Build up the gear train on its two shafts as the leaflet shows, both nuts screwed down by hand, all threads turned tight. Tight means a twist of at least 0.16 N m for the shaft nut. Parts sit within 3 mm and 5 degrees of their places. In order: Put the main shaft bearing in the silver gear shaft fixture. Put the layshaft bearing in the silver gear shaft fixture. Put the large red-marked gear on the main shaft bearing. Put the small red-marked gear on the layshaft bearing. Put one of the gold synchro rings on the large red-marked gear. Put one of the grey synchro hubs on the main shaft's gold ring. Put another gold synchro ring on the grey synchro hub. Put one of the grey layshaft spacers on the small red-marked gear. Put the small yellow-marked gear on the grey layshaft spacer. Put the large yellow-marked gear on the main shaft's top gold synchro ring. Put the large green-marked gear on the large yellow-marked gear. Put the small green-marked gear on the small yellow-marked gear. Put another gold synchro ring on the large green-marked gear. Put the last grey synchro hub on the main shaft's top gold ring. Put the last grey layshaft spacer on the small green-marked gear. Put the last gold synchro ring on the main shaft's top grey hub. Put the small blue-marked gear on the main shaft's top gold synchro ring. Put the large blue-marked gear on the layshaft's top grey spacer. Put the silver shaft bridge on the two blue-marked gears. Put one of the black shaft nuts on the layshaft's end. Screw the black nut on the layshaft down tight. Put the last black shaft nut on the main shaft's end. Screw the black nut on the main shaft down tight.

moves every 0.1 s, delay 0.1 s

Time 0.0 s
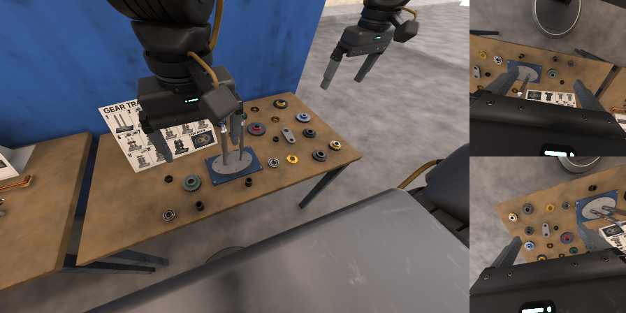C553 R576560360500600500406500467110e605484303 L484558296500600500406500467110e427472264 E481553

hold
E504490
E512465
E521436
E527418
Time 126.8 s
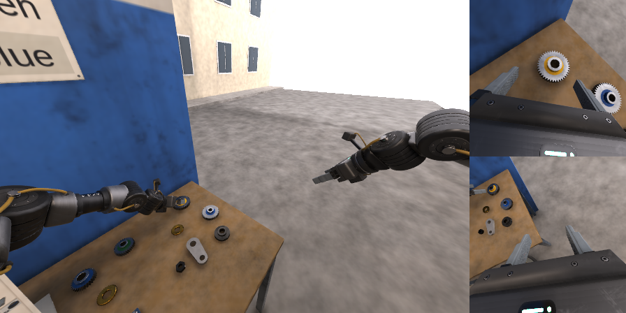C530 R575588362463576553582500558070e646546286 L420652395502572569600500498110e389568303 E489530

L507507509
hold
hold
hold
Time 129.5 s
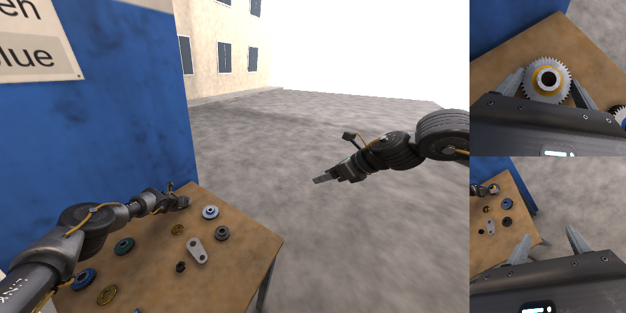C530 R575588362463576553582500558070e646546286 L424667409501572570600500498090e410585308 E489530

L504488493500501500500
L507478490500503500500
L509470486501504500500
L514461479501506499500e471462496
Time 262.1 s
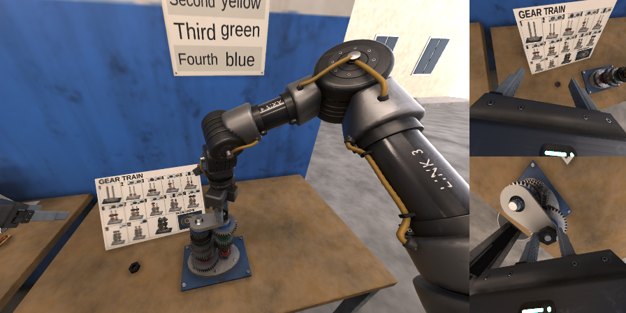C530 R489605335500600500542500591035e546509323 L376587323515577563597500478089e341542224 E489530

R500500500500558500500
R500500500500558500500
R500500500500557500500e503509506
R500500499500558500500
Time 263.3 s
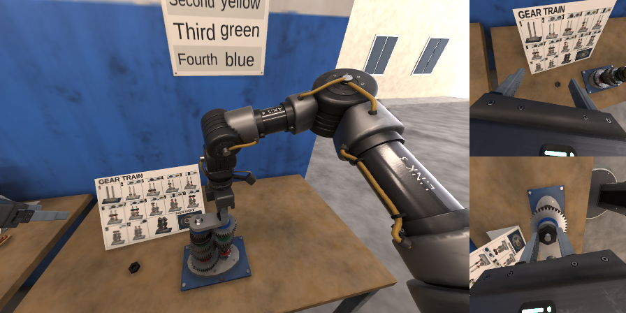C530 R489605335500600500519500402035e548518329 L376587323514577563597500478089e341542224 E489530

R499500500500554500500e500503502
R499500500500534500500
R499500500501514500500
hold
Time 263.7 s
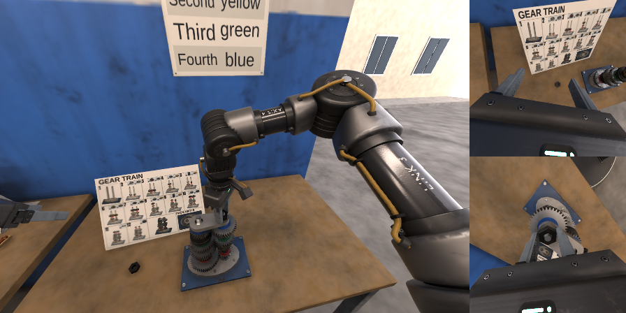C530 R489606335500600500459500409035e548519329 L376587323514577563597500478089e341542224 E489530

hold
R499500500500476500515
R499500500500453500511
R499500500500442500500e498489494
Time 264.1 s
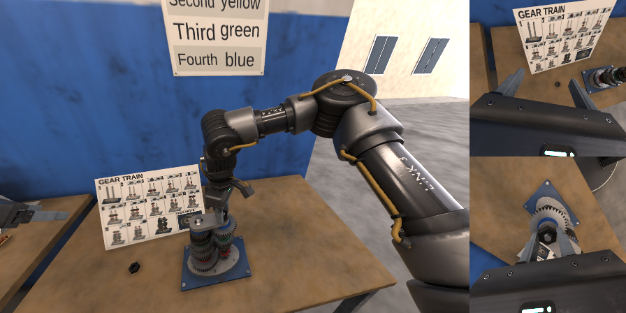C530 R489606335500600500479500402035e548519329 L376587323514577563597500478089e341542224 E489530

R499500500500442500500
R500500500500443500500
R501500500500442501500e499490493
R501500500500443501500
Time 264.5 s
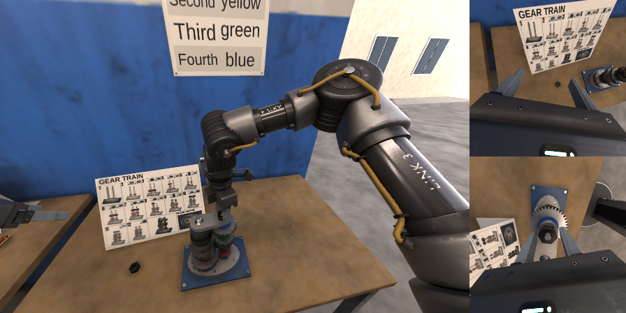C530 R489606335500600500558500419046e547515327 L376588323514577563597500478089e341542224 E489530

R501500500500442500500
R500500500500443500500
R500500500500442500500e495489492
R500500500500443500500
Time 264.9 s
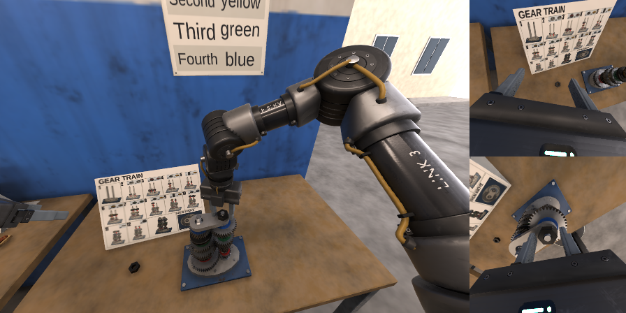C530 R489606335500600499599500489046e546511324 L376587323514577563597500478089e341542224 E489530

R500500500500442500500
R500500500500442501500
R500500501500443501500e495489491
R500499501500443500500
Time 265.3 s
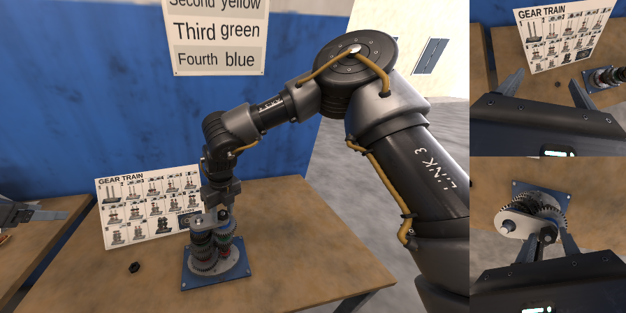C530 R489606335500600499575500567046e544507321 L376587323514577563597500478089e341542224 E489530

R500499499500442500500
R500500499500443500500
R501500500500442500500e498497497
R500500500500442500500
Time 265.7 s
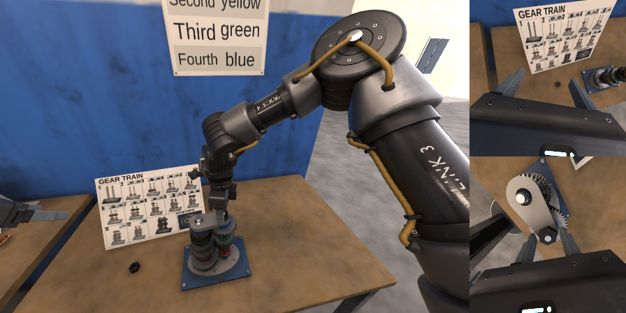C530 R489606335501600500501500600046e542503318 L376587323514577563597500478089e341542224 E489530

R501500500500442500500e500499500
R501500500500442500500
R500500500500451500467e502501501
R500500500500489500500
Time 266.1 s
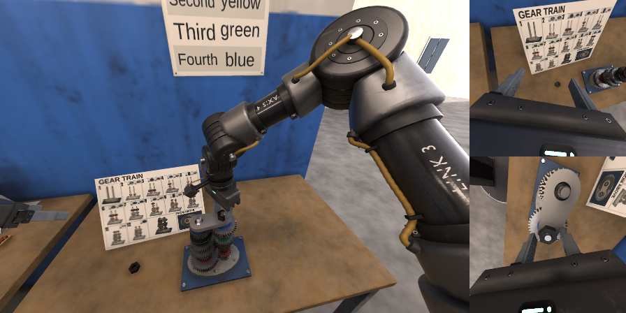C530 R489606335501600500427500568046e541502317 L376587323514577563597500478089e341542224 E489530

R500500500500531500500
R500500501500553500500
R500500500500558500500
R500500500500559501500
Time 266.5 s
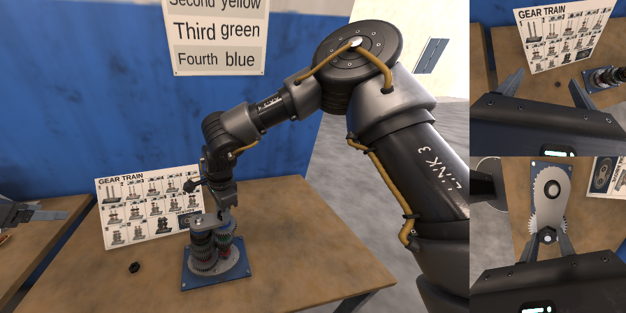C530 R489606335501600500461500592035e543504319 L376587323514577563597500478089e341542224 E489530

R501500500500557501500e506508508
R501500500500557500500
R501500500500558500500
R501500500500558500500
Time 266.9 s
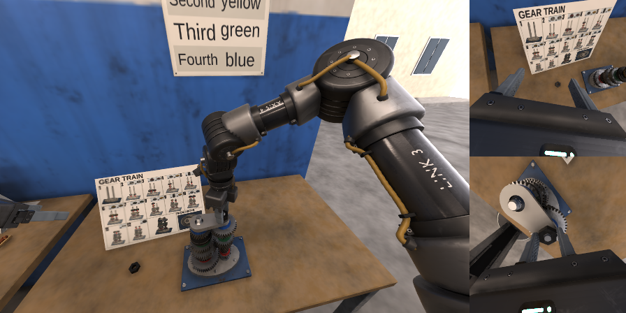C530 R489606335500600500543500591035e545509323 L376588323514577563597500478089e341542224 E489530

R500500500500557500500
R500500500500558500500e503509505
R500500500500558500500
R500500500500557500500
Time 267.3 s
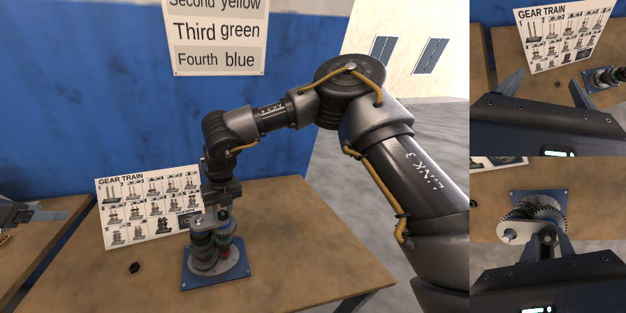C530 R489606335500600500596500529035e547513326 L376587323514577563597500478089e341542224 E489530

R500500500500557500500
R500500500500558500500e503508505
R500500500500557500500
R500500500500557500500e500501501
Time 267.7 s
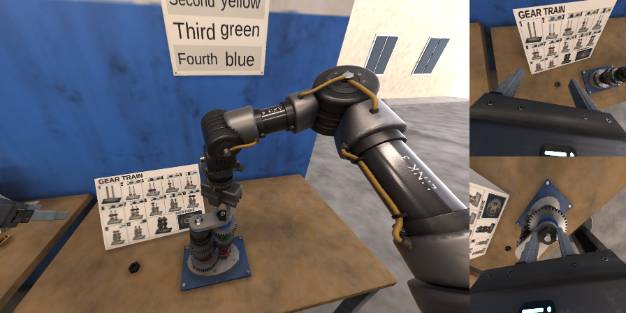C530 R489606335500600500586500448035e548517328 L376587323514577563597500478089e341542224 E489530

R500500500500558500500e501497499
R500500500500558500500
R500500500500558500500e500499499
R500500500500557500500
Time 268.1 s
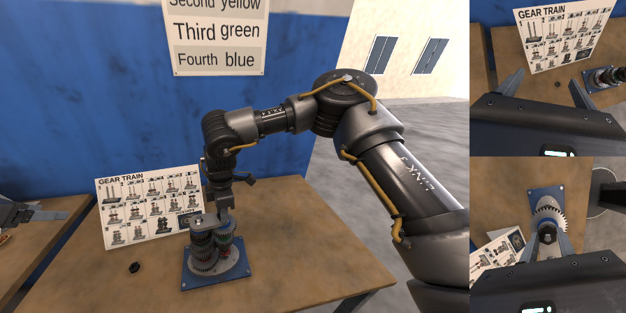C530 R489606335500600500519500402035e548518329 L376587323514577563597500478089e341542224 E489530

R500500500500554500500e500502501
R500500500500534500500
hold
R500500500500502500500
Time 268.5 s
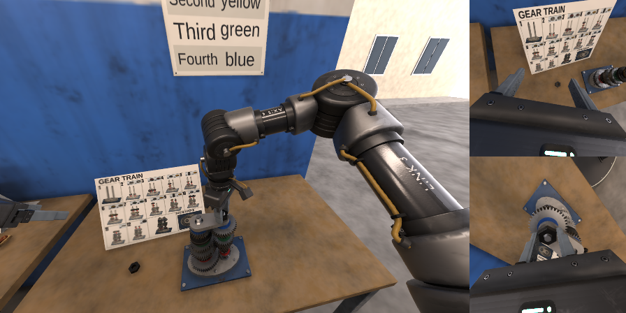C530 R489606335500600500459500409035e548519329 L376587323514577563597500478089e341542224 E489530

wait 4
R500501500
hold
hold
R500501500500477500514
R500501500500454500511
R500501500500442500500e498490495
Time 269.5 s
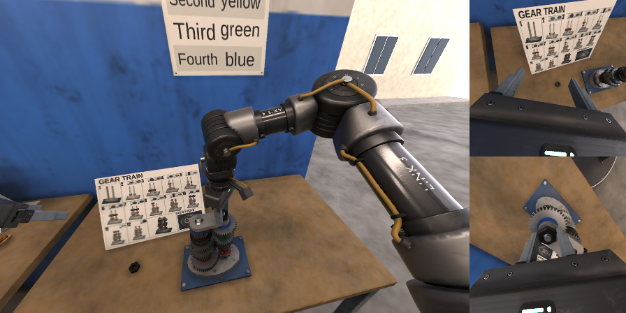C530 R489606335500600500469500405035e548518329 L376587323514577563597500478089e341542224 E489530

R500501500500442500500
R500500500500442500500
R500499500500442500500e498489493
R500499500500442501500
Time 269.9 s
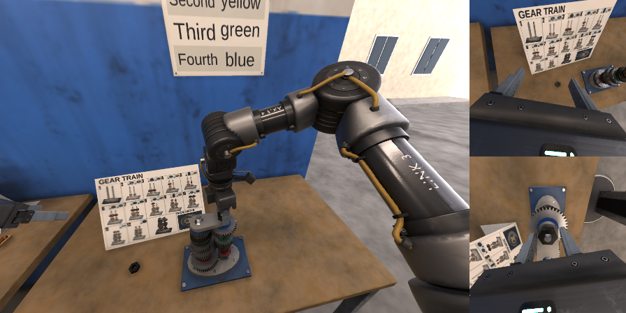C530 R489607335500600500549500413046e547515327 L376587323514577563597500478089e341542224 E489530

R500500499500443501500
R500500500500443500500e496490493
R501500500501443500500
R500500500501442500500
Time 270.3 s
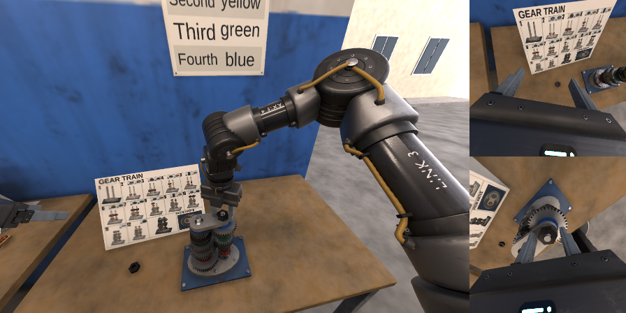C530 R489606335500600499598500478046e546511324 L376587323514577563597500478089e341542224 E489530

R500500500500442500500e495490492
R500500500500443500500
R500500500500443500500
R500500500500442500500e495490491
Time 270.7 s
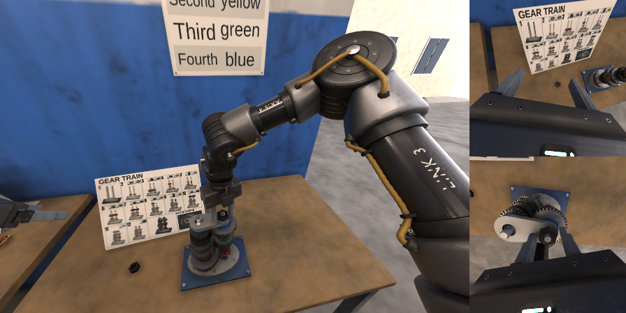C530 R489606335500600500581500558046e544507321 L376587323514577563597500478089e341542224 E489530

R500500500500443500500
R500499500500443500500
R501499500500442500500e498496497
R500499500500442500500
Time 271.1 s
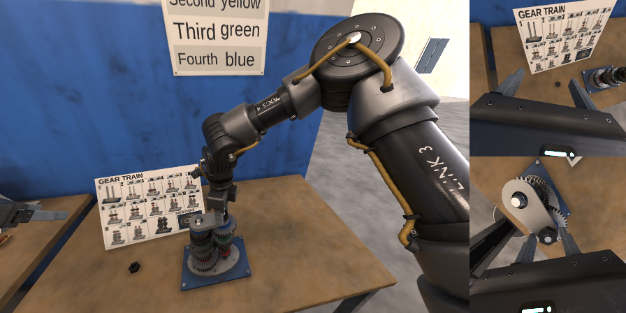C530 R489606335500600500511500599046e541503318 L376587323514577563597500478089e341542224 E489530

R501500500500443500500e501501502
R500500500499442500500
R500501500499450500467e500501500
R500500501500489500500
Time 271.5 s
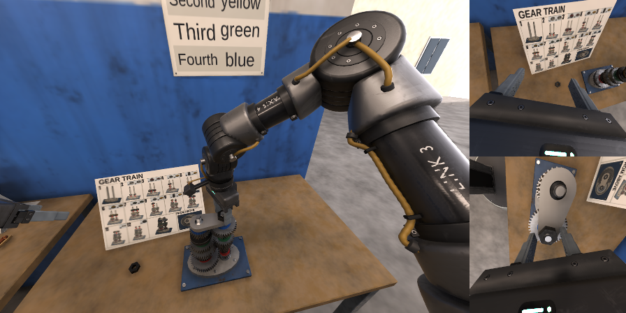C530 R489607334500600500434500575046e541503318 L376587323514577563597500478089e341542224 E489530

R500500500500531500500
R500499500500553500500
R500499500500558500500
R500499500500558500500
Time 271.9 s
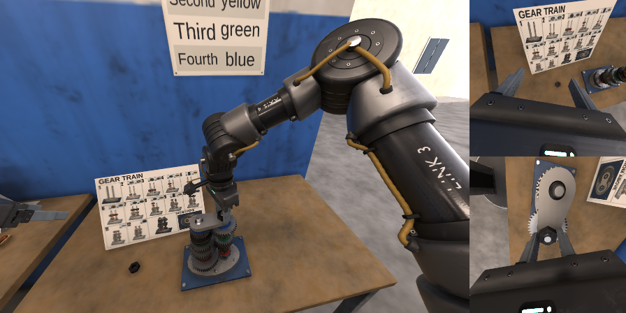C530 R489606335500600500452500588035e543505320 L376587323514577563597500478089e341542224 E489530

R500499500500558500500
R500499500500557500500
R500499500500557500500e503507506
R500499500500558500500
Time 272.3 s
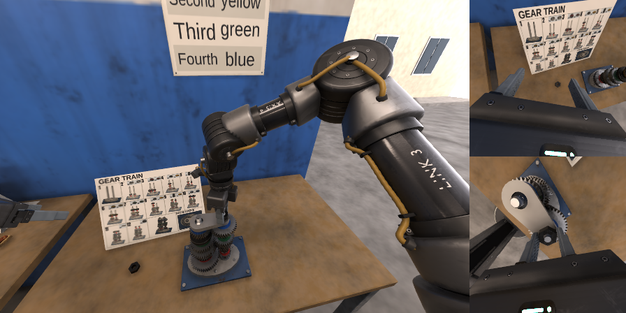C530 R489606335500600500533500595035e545510324 L376587323514577563597500478089e341542224 E489530

R500499500500558500500
R500499500500558500500
R500499500500557500500
R500499500500557500500e502507504
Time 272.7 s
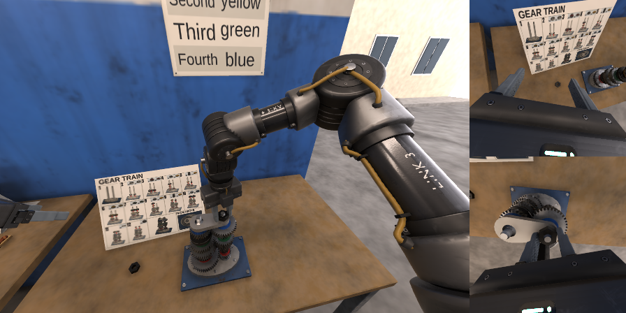C530 R489607335500600500592500538035e547514326 L376587323514577563597500478089e341542224 E489530

R500499500500558500500
R500499500500558500500
R500499500500558500500
R500499500500558500500e500502501
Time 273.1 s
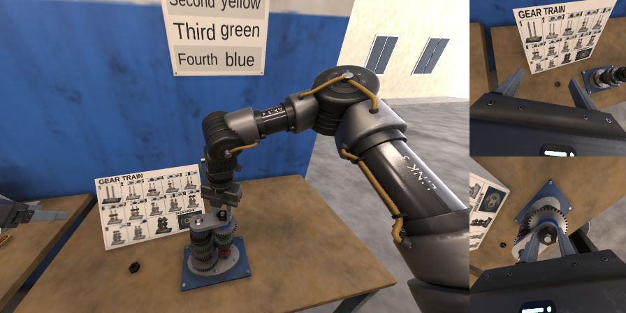C530 R489607335500600500591500458035e548518329 L376587323514577563597500478089e341542224 E489530

R500499500500558500500e499496498
R500499500500558500500
R500499500500557500500e499497498
R500499500500557500500
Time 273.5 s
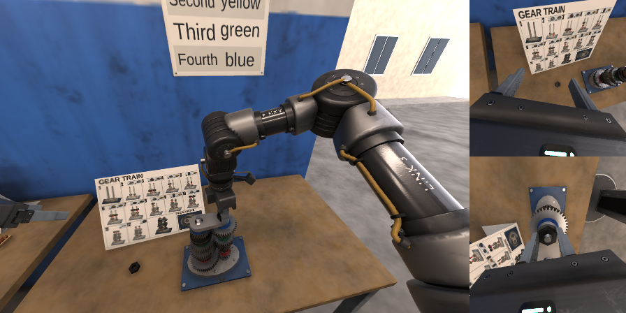C530 R489607335500600500529500404035e548519330 L376587323514576563597500478089e341542224 E489530

R499499500500554500500e499501500
R499499501500535500500
hold
hold
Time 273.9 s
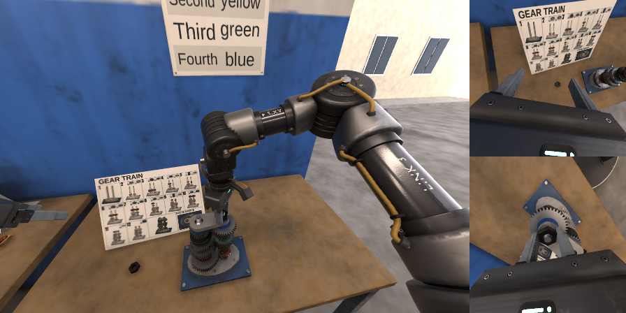C530 R489607335500600500460500408035e548519329 L376587323514577563597500478089e341542224 E489530

hold
R500500500
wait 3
R500500500500477500514
R500499500500454500511
